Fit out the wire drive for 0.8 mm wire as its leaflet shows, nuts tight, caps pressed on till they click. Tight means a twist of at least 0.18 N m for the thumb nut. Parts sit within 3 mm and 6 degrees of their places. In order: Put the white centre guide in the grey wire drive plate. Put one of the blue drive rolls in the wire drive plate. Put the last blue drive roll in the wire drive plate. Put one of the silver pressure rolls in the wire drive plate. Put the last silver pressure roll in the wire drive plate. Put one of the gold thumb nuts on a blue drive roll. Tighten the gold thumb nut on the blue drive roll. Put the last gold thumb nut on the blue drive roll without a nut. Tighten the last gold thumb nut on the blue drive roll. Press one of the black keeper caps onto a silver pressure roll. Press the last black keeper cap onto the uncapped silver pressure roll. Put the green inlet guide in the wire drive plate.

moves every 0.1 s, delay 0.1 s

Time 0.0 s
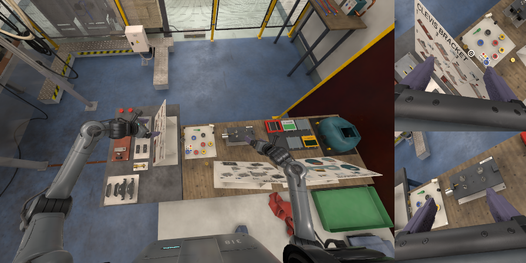C569 R587697313483575564596527493094e595646192 L438675325538584540569503428094e382623230

hold
B500500504
B500500513
B500501526
B500502538
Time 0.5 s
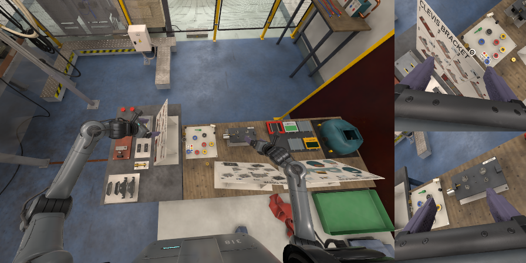C569 R585697315482575563596527495094e595646194 L435675323537583541571503429094e381623227

B499502549
B499502558
B499502566
B499502571
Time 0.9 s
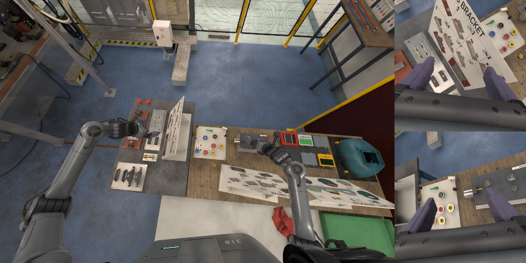C569 R579696315480575563596527498094e592644195 L429674318536584542573503431094e378622221

B499502573
B499503572
B500503570
B500502566
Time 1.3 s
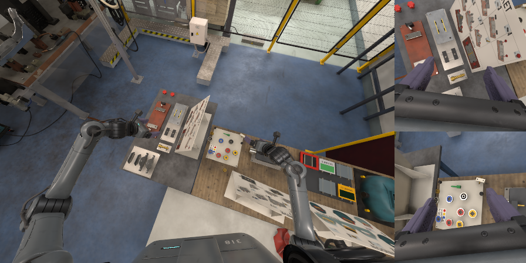C569 R576697314480575563596527498094e591645193 L426674316536584542573503432094e376622218

B499502559
B499502550
B499501540
B500501528
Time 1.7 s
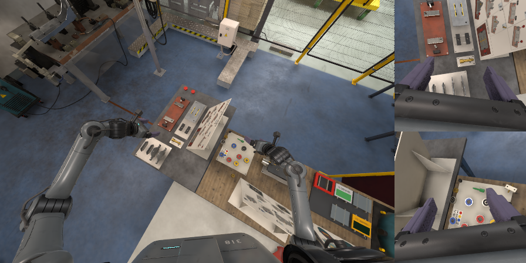C569 R583695314481575563596527496094e595643193 L433673320536583541572503430094e381621223

B500500515
hold
hold
hold
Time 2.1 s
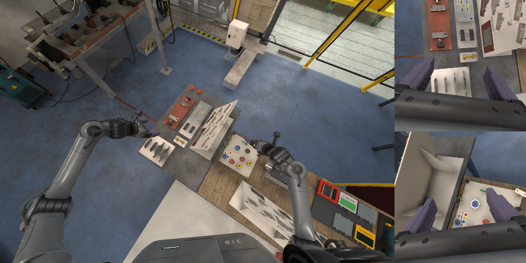C569 R585696319483575564596527494094e594644198 L436673329538583540570503428094e381622233

hold
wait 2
R499499501
R496497504501500501500
R492493508501500503500e506499506
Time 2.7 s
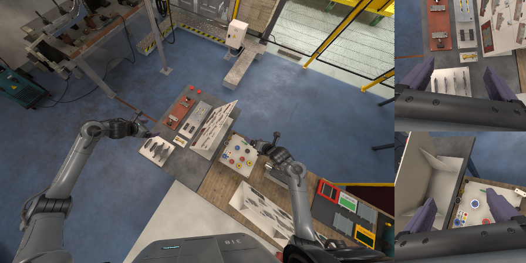C569 R584695320483575564596527494094e593644199 L435673329537584540570503428094e381621233

R488489512502501505500e511498509
R484485516502501507500e512497512
R478483517502500508500e513496515
R475479519502500509500e516495518
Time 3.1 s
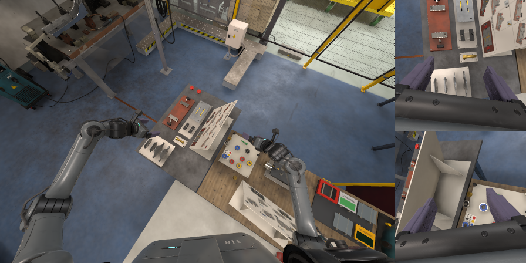C569 R578690326477571566593536494094e599643204 L435673329537584540570503428094e381621233

R470477519502499511500e519494522
R465475519501498512500e521491526
R460474517499497512500e523488531
R458475513497496511500e524485536
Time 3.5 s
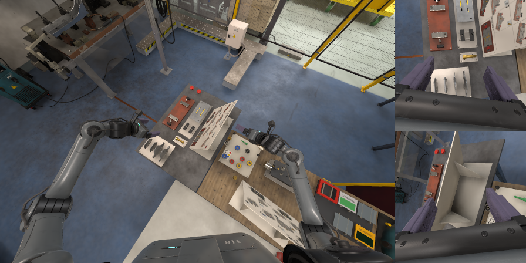C569 R563679334464565566586551496094e608639216 L435673329537584540570503428094e381621233

R459480508495494508500e524482538
R464485504494493504500e523478540
R472490500493494501500e522475538
R482495497493495498500e520472536
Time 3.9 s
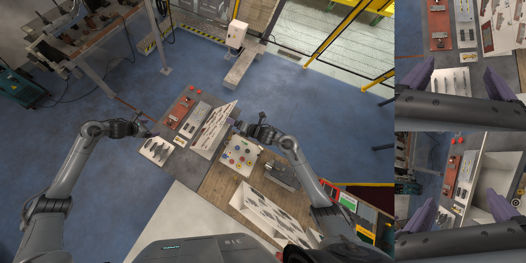C569 R546671337453566558581559499094e618630233 L435673329537584540570503428094e381621233

R493500495493496495500e520470533
R504504495492498493500e519467530
R516506494491501492500e518464526
R526507494491504491500e518463521
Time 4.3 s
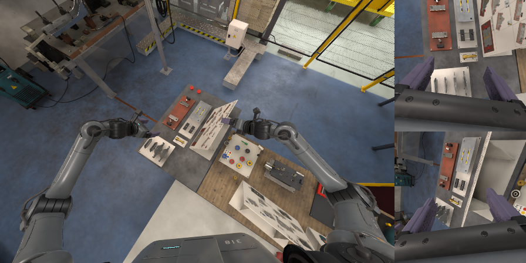C569 R545671335457576548585552495094e626615246 L435673329537584540570503428094e381621233

R536508493492506490500e518462516
R544507493492508490500e518462510
R551506492492511490500e516464505
R556505491493513490500e515465501
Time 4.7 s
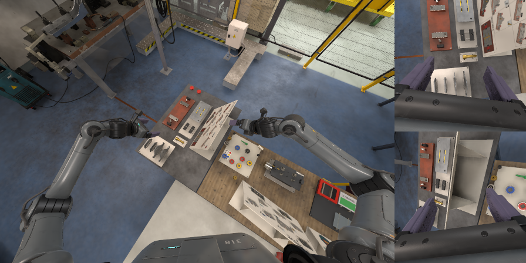C569 R562675332474587541591537479094e634598251 L436673329538584540570503428094e381621233

R557503489493514491500e514468497
R557501487494515492500e512471494
R556500486495515493500e511473491
R553499484496515494500e510477488
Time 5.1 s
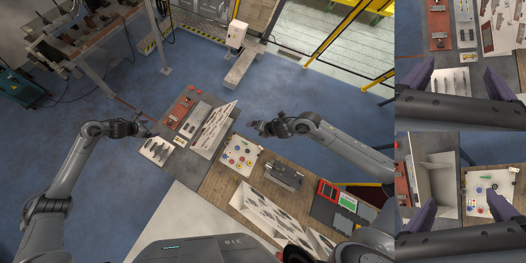C569 R588676327495593536587522456094e640585248 L435673329538583540570503428094e381621233

R549498483496515495500e508481488
R543499483496514496500e507484489
R537499484497513497500e506486489
R531498485498512497500e506488489
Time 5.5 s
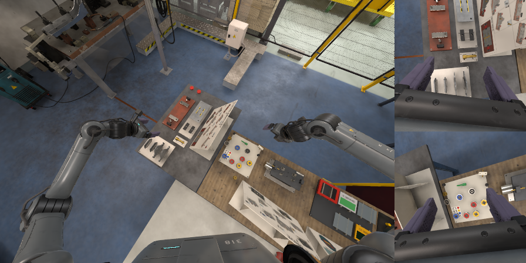C569 R609675319508595531576514437094e643577243 L436674329538584540570503428094e381622233

R525499487498509497500
R518500489499507498500
R513500492499505499500
R507499496499503500500
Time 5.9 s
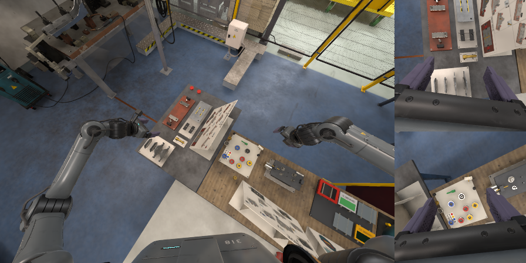C569 R619675314515595527567510427094e644575239 L435673329538584540570503428094e381622233

R502499499500501500500
R500500500
hold
hold
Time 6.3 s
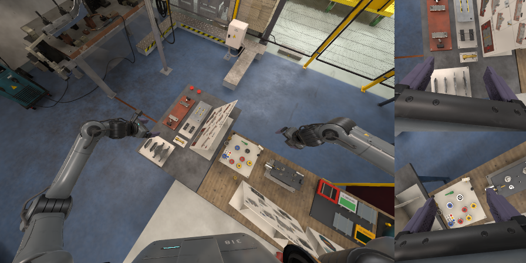C569 R620675313516595526566510426094e644574239 L435673329538584540570503428094e381622233

R500501500
R500504500e500503501 L500504500e500504500
R500511500e500510501 L500511500e500511500
R500518500e500517500 L500519499e500518500
R500524499e500521501 L500524500e500521499
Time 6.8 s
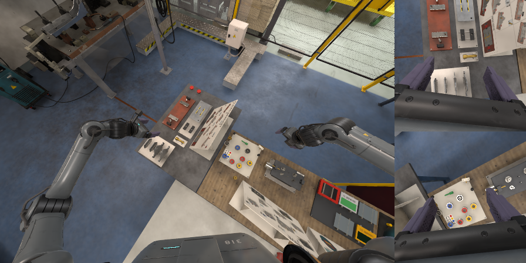C569 R620677313516595526566509426094e644577239 L436676329537584540570503428094e381625233

R500524500e500522501 L500525500e501522499
R500522500e500521501 L500522500e501521499
R500520500e500520500 L500519501e500519500
R500520500e500520500 L500519501e500519500
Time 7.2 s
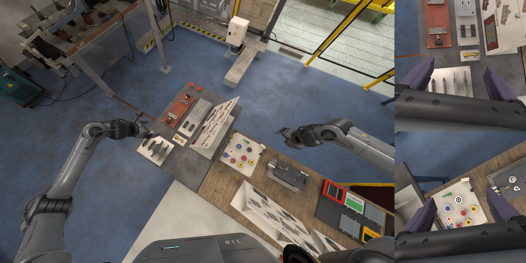C569 R623678308516595526566509425094e646577234 L438677324538584540569503428094e383625229

R500518500e500519500 L500518500e500519500
R500517500e500518500 L500518500e499519500
R500518500e500519500 L500518500e499519500
R500516500e500519499 L500515500e499519501
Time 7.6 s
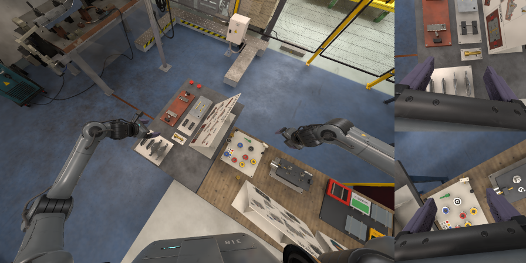C569 R622677310516595526566509426094e646576236 L438676326538584540570503428094e383624230

R500509500e501514499 L500509500e499514501
hold
hold
hold
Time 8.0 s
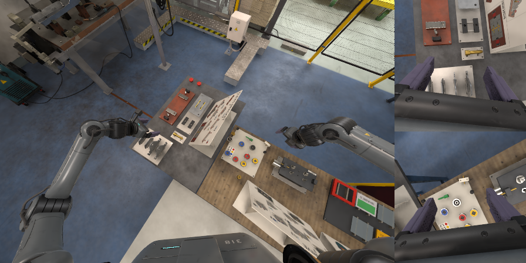C568 R622673309516595526566510426094e645572234 L437672325538583540570503428094e381620230

hold
hold
R497504499500500499460
R494511499500500498500
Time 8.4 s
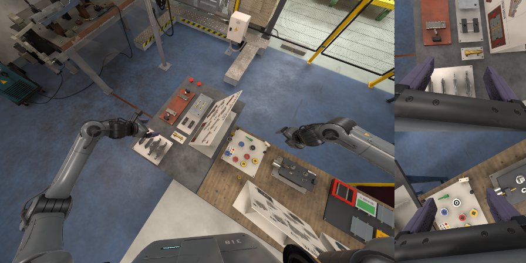C568 R622674309516595526566509425094e645573235 L437672325538583540569503428094e382620230

R494527501501500497500
R496541503501500496500
R499548503501500495500
R502550505502500494500
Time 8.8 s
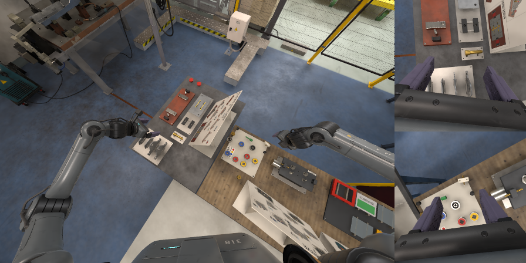C568 R619687309521594527566506426055e642580242 L437672325538584540569503428094e381620230

R505550506501500494500
R507549508501500495500
R509547510502499495500
R510544509502499495500e480525518
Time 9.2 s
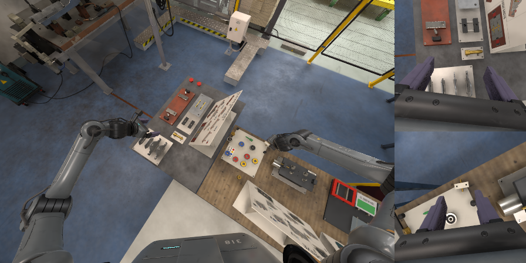C568 R622710312529591528567502426054e634593251 L437672325538584540569503428094e382620230

R509534507501500497500
R507522507
R504512503500500499500
hold
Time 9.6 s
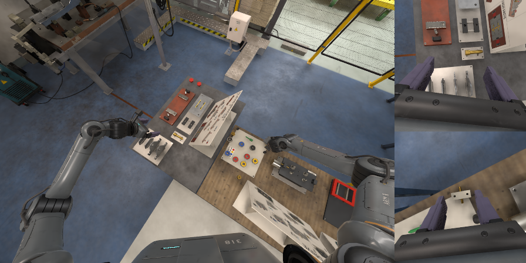C568 R626723316532590529567500426054e628600255 L437672325538584540569503428094e382620230

R500500500
hold
hold
hold
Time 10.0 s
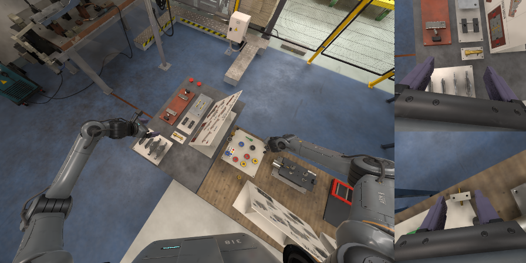C568 R625724316533590529567500426054e628600255 L437672325538584540569503428094e382620230

R502505502
R504511503
R503513503
R503512503
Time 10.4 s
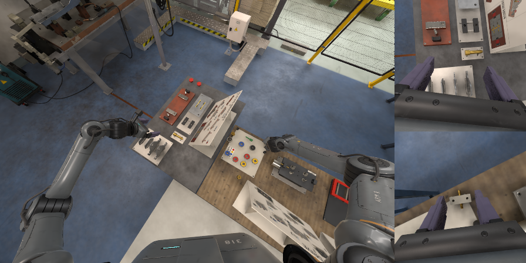C568 R627727317533590529567500426054e626603256 L437672325538584540569503428094e382620230

R503509502
R502506501
R501503501
hold
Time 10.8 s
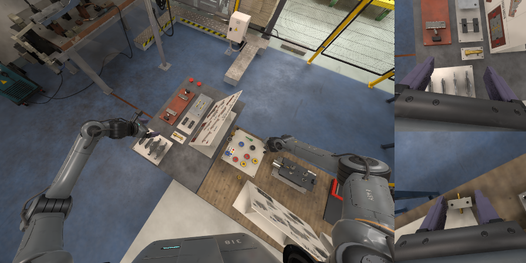C568 R628730317533590529567500426054e624605257 L437672325538584540569503428094e382620230

hold
R500500500500500500460
R500500500500500500460
R500500500500500500460
hold
R500500500500500500460
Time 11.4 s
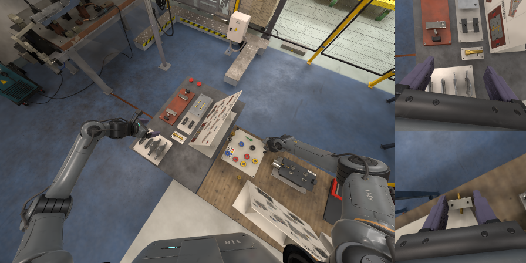C568 R628730317533590529567500426041e624605257 L437672325538584540569503428094e382620230

R500500500500500500490
R500500500500500500490
R500500500500500500490
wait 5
R500489500500501501500
R500478499500503501500
R505469495499509502500
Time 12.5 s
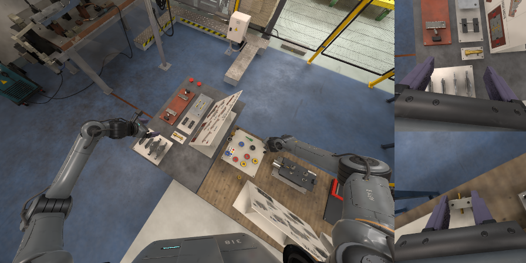C568 R627727317532590529566501425041e627601256 L437672325538584540569503428094e382620230

R507465489498514503500
R510466483498517503500
R513471478498518503500
R515477475498518503500
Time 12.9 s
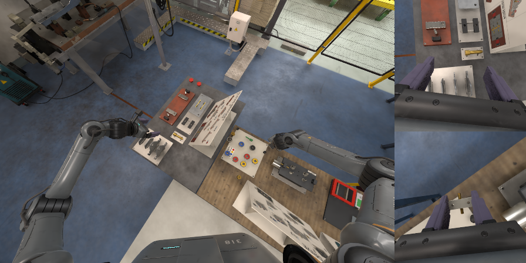C568 R631712311534592520548501413041e635593250 L437672325538583540569503428094e382620230

R516481475499518502500
R516484474499518501500
R516486473498518501500
R516488472498518501500
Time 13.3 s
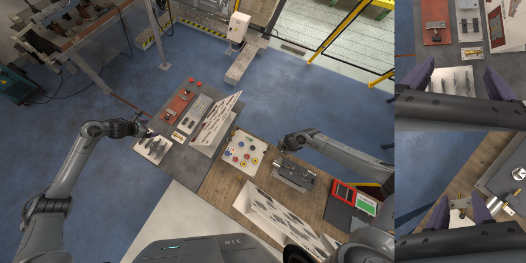C568 R638704300535593509523501403041e639587244 L437672325538583540569503428094e382620230

R517489472499518500500
R517492472499518499500
R517494472498518499500
R518495471498518499500
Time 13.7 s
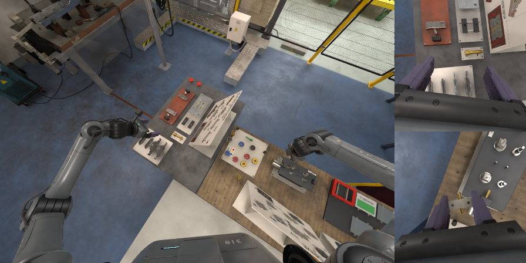C568 R645700288537593498495500400041e642584239 L437672325538583540569503428094e382620230

R519497469499518498500
R519500468499518497500
R519504468499518497500
R519512470499517496500
